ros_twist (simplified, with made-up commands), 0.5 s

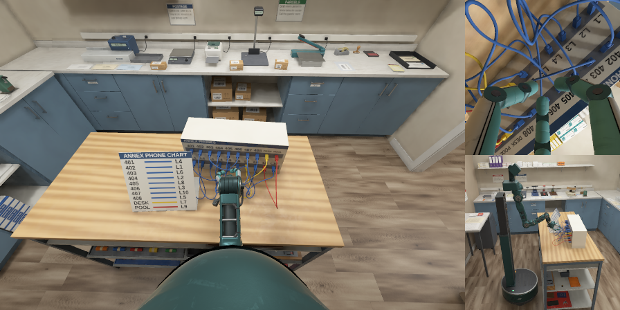R 563 14 147, 86 10 -50, 47 25 85, 23, tips 0 -16 153, 24 14 153, -14 8 153. Base. Head 0 50. Camera 107 0 825, 64 0 -77, 0 -100 0

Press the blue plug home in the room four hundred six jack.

twist: {linear: {x: 0.060, y: -0.051, z: 0.080}, angular: {x: -0.54, y: 0.16, z: 0.22}}
gripper: {position: 0.023}
thumb: {thumb_x: 0.000, thumb_y: 0.000, thumb_z: 0.000}
index: {index_x: 0.000, index_y: 0.000, index_z: 0.000}
middle: {middle_x: 0.000, middle_y: 0.000, middle_z: 0.000}
cmd_vel: {linear: {x: 0.000, y: 0.000}, angular: {z: 0.000}}
head: {pan: 0.00, tilt: 0.00}
